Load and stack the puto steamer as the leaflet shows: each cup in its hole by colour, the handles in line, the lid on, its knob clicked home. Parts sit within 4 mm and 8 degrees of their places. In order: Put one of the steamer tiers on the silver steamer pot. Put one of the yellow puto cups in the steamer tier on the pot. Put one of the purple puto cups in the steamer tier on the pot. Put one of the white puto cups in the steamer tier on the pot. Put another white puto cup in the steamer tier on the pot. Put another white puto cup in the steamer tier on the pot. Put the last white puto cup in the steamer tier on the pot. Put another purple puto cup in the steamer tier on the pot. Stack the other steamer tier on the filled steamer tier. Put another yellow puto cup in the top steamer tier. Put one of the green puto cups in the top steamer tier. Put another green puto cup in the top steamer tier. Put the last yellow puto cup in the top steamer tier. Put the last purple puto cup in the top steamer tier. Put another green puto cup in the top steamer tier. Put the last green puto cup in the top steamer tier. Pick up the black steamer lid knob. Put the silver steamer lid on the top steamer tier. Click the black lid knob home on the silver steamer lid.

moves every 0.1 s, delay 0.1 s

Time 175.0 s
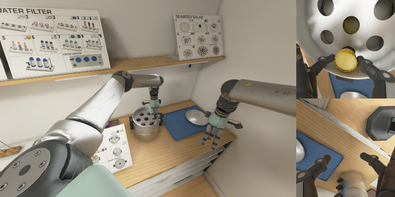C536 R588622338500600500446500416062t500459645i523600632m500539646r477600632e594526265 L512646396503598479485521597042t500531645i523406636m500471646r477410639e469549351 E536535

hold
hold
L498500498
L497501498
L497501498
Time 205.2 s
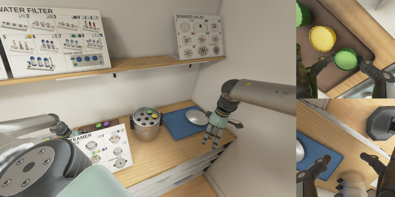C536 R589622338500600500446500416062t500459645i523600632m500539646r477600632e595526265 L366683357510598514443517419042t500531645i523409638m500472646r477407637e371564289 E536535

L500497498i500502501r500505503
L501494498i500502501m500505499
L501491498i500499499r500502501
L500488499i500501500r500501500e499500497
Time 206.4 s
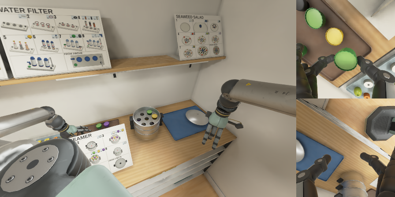C536 R589622338500600500446500416062t500459645i523600632m500539646r477600632e595526265 L369668357510598514444518419042t500531645i523412639m500472646r477412639e369560282 E536535

L519482503500498500500
L522482504500498500500
L525482504500497500500e500502502
L528483504500496500500
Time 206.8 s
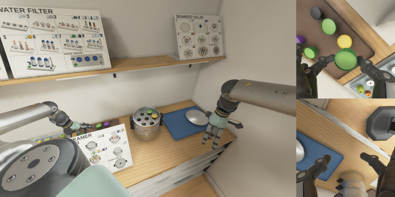C536 R589622338500600500446500416062t500459645i523600632m500539646r477600632e595526265 L378661360509598515447517417042t500531645i523412639m500472646r477412639e369559281 E536535

L530483504500496499500
L532483505500497499500
L533483506500497500500
L534483507500496500500
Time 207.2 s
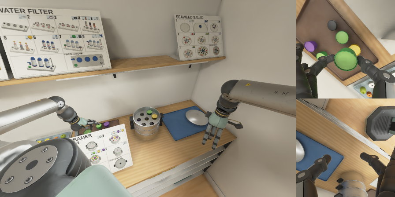C536 R589622338500600500446500416062t500459645i523600632m500539646r477600632e595526265 L392654362509598515452518414042t500531645i523412639m500472646r477412639e369559283 E536535

L534483507501496500500
L535484507501496500500e504504516
L538484507500496499500
L539483508500496499500
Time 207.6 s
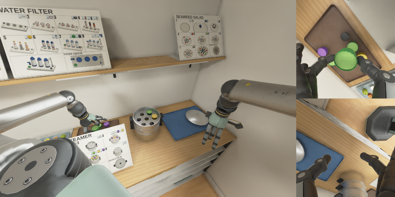C536 R589622338500600500446500416062t500459645i523600632m500539646r477600632e595526265 L409646367508598516458519411042t500531645i523412639m500472646r477412639e371560290 E536535

L538484507500496500500e508491526
L540485507500496500500e511493529
L541487507500497500500e512500530
L539487509501497500500
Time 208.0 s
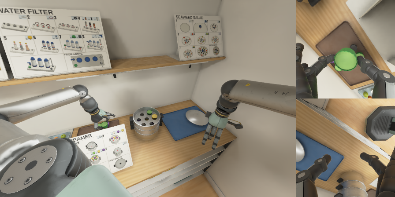C536 R589623338500600501446500416062t500459645i523600632m500539646r477600632e595526265 L424641370507598517462519409042t500531645i523412639m500472646r477412639e375558301 E536535

L539488508500496500500
L539488509500496499500
L539489508501497499500
L539491508501498500500t500496500i500499499r500499500
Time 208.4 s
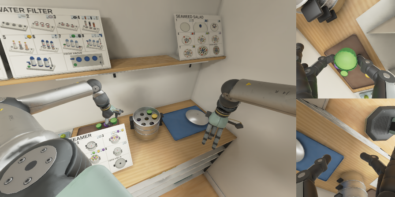C536 R589622338500600500446500416062t500459645i523600632m500539646r477600632e595525265 L441636374507598518468520407042t500531645i523412639m500472646r477412639e382557314 E536535

L538492508500498500500
L536494508500498500500
L535495509501498500500t500497500i500499500r500499500
L534495510i500498499m500503499r500498499e527495527
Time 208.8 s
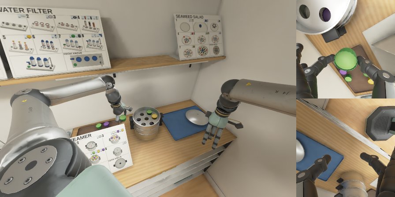C536 R589622338500600500446500416062t500459645i523600632m500539646r477600632e595525265 L457634379506598519470520407042t500531645i523411639m500472646r477410639e392557326 E536535

L532496510t500498499i500496498r500497498e526495524
L531499510i500496497m500502500r500496497e526496521
L529502510t500499500i500495497m500502500r500496497
L527503510501501500500t500497499m500504499
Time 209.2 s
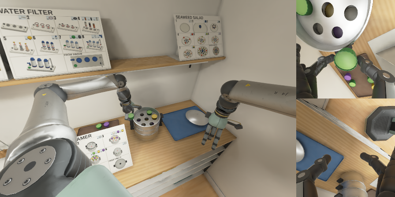C536 R589623338500600500446500416062t500459645i523600632m500539646r477600632e595526265 L470635384506598519471520406043t500532645i523406636m500471647r477406636e403556336 E536535

L523505509501502499500t500496499i500501501m500507498r500501500
L521507509501503499500t500495499i500504503r500503502
L519508510500504500500r500505503
L517507511500504500500i500504502m500506499r500505503
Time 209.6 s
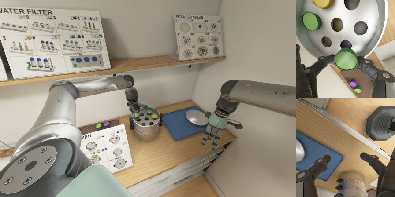C536 R588623338500600500446500416062t500459645i523600632m500539646r477600632e595526265 L480639390507598519466520408042t500531645i523408638m500472646r477409638e412557341 E536535

L515507512501505500500i500503502r500504503
L512507513501507500500i500503502r500503502
L509506514500508500500i500503502
L507505515500509500500
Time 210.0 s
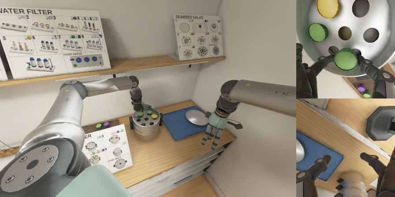C536 R588623338500600500446500416062t500459645i523600632m500539646r477600632e595526265 L485642395509598518458520412042t500531645i523411640m500472646r477413640e418558344 E536535

L504505515501511499500
L502505514501513499500
Re497503503 L499504513501515500500e509498504
L498504512500516500500
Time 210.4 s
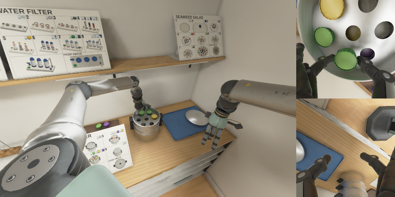C536 R588623338500600500446500416062t500459645i523600632m500539646r477600632e595526265 L486645402513598516442521421042t500531645i523413640m500472646r477413640e421558346 E536535

L498503510500516500500
L497504507501516500500
L498502504501512500500
L498500502500508500500
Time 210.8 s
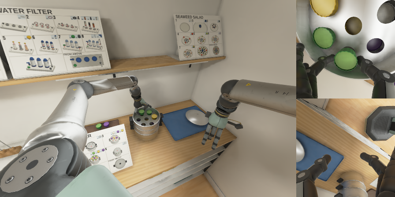C536 R588623338500600500446500416062t500459645i523600632m500539646r477600632e595526265 L485646406516598513425521437042t500531645i523413640m500472646r477413640e422558346 E536535

L500499500500504500500
hold
hold
hold
L501499497
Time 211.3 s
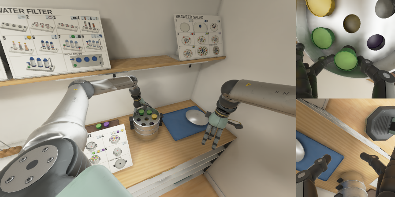C536 R588623338500600500446500416062t500459645i523600632m500539646r477600632e595526265 L485647407516598512424521439042t500531645i523413640m500472646r477413640e423558346 E536535

L501500496
L501501496
hold
L500501498i500499499m500505499r500499499
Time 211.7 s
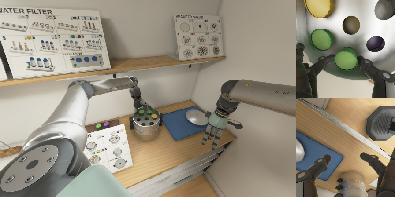C536 R588622338500600500446500416062t500459645i523600632m500539646r477600632e595526265 L485647406516598512424521439042t500531645i523413640m500472646r477413640e423558346 E536535

L500502498
hold
L500500498
hold
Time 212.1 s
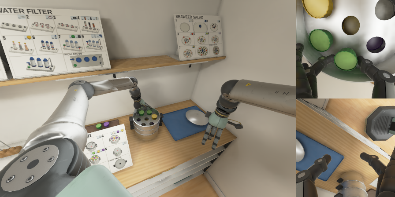C536 R588623338500600500446500416062t500459645i523600632m500539646r477600632e595526265 L485649406517598512424521439042t500531645i523412639m500472646r477412640e423559346 E536535

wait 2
Lt500498500m500503500
Lt500499500m500501500
Lt500501500m500499500
Lt500501500
Lt500502500m500499500
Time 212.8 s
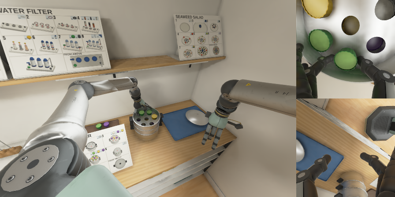C536 R588623338500600500446500416062t500459645i523600632m500539646r477600632e595526265 L485649406516598512424521439045t500532645i523412639m500470647r477412640e423559346 E536535

Lm500499500
Lt500505500i500499499m500495500r500499499
Li500493495r500492495
Lt500503500i500490494m500496500r500491494
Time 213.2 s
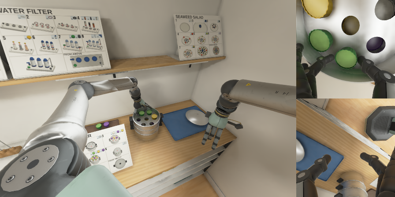C536 R588623338500600500446500416062t500459645i523600632m500539646r477600632e595526265 L485648406517598513424521439051t500536645i523410638m500467647r477410638e423559346 E536535

Li500491494r500491494
Li500493494r500492494
Li500495496
Lr500496497
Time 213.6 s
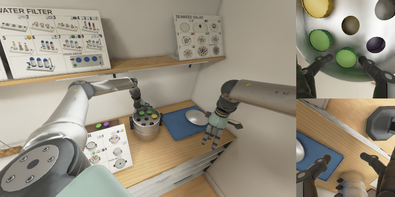C536 R588623338500600500446500416062t500459645i523600632m500539646r477600632e595526265 L485648406517598513424521439054t500537645i523398630m500465646r477399630e423559346 E536535

hold
Lr500499499
L500498499t500503500m500497500
L500497499502500501500
L500496498503500502500t500502500r500498498
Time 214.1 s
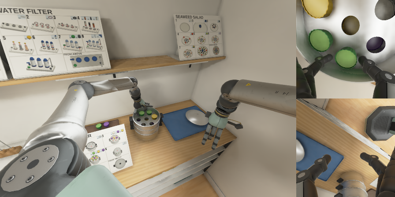C536 R588623338500600500446500416062t500459645i523600632m500539646r477600632e595526265 L485648406516598513424521439056t500538645i523398629m500464646r477399631e422559346 E536535

L500494497504499503500m500499500
L500491496504498504500
L500489495505498504500
L498489494505498504500
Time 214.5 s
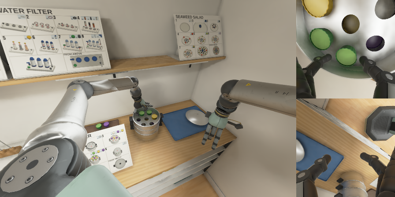C536 R588623338500600500446500416062t500459645i523600632m500539646r477600632e595526265 L485646406511598519424521439058t500539645i523398629m500463646r477399631e422558346 E536535

L496488493504497503500
L495487492503497502500
L494488491502497502500
L492490489501497501500
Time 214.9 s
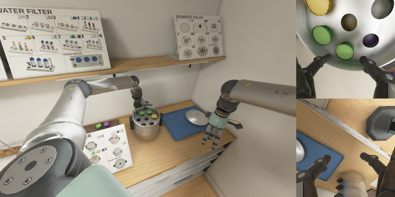C536 R588623338500600500446500416062t500459645i523600632m500539646r477600632e595526265 L483641403507597525425521437058t500539645i523398629m500463646r477399631e419556345 E536535

L490491487500497501500
L488491486
L486492486499498500500
L484494485499497499500
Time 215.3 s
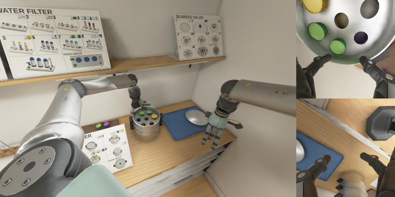C536 R588623338499600500446500416062t500459645i523600632m500539646r477600632e595526265 L477637398505597525428520434058t500539645i523398629m500463646r477399631e413555342 E536535

L483497485498497499500
L481499486498497498500
L480499486497498498500
L477500485497498498500
